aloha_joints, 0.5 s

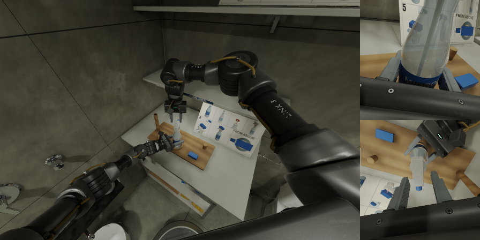R joints 101 3 -111 63 -76 20 164, 617 -90 1113, -1 0 -100, 24 97 0, 39. L joints 44 6 -70 50 -15 24 -144, 617 -111 940, 32 -93 -17, -95 -32 0, 56. Torso joints 888. Base. Head -11 44. Camera 131 -16 1588, 71 -14 -69, -19 -98 0
[0.771, 0.102, -1.215, 0.877, -0.259, 0.422, -2.521, 0.51, 1.767, 0.052, -1.946, 1.107, -1.332, 0.343, 2.867, 0.36, 0.888, 0.000, 0.000, 0.000, -0.196, 0.768]

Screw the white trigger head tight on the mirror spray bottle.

[0.771, 0.104, -1.214, 0.881, -0.260, 0.421, -2.520, 0.43, 1.859, 0.021, -2.153, 1.178, -1.141, 0.488, 2.009, 0.36, 0.889, 0.000, 0.000, 0.000, -0.193, 0.766]
